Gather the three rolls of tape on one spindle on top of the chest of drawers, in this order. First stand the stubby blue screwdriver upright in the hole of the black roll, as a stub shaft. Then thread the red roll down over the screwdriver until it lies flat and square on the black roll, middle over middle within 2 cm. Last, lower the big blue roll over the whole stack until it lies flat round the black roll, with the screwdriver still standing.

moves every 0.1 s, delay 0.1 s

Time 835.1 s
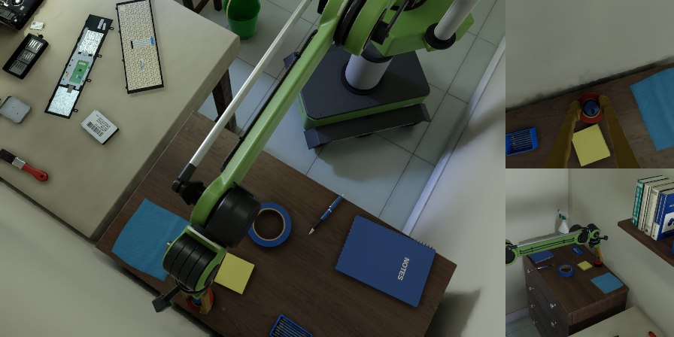C574 R466729237487595471420508560038e552660376

R502519494511500515500
R501520495504500505500
R498521496495500494500
R494520498490501488500
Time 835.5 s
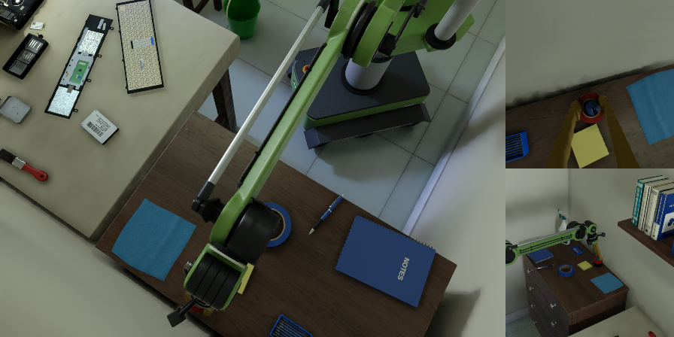C574 R467729236479595478420496560036e556664372

R494519498491501489500
R496519497499500499500
R499519496506500508500
R500519496506500509500
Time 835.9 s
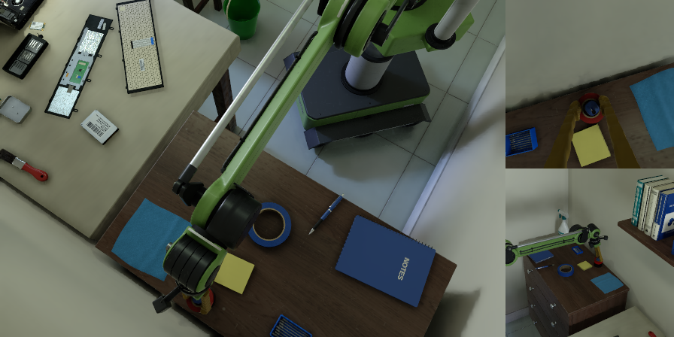C574 R466729237487595472420507560037e552661376

hold
hold
R499518496506500507500
R500518495509500511500
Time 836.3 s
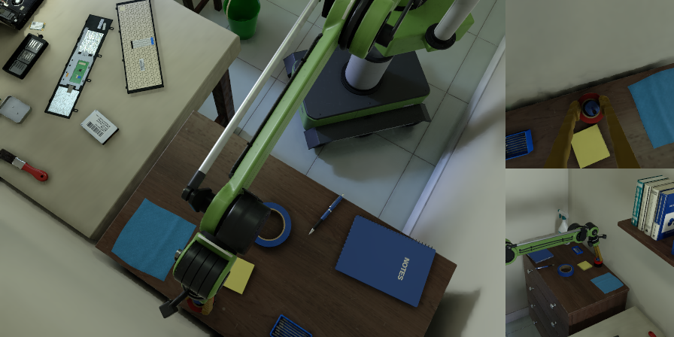C574 R467729237482595475420501560038e554660375

R501519495510500513500
R501520496509500512500
R499520496503500504500
R496521498495500495500
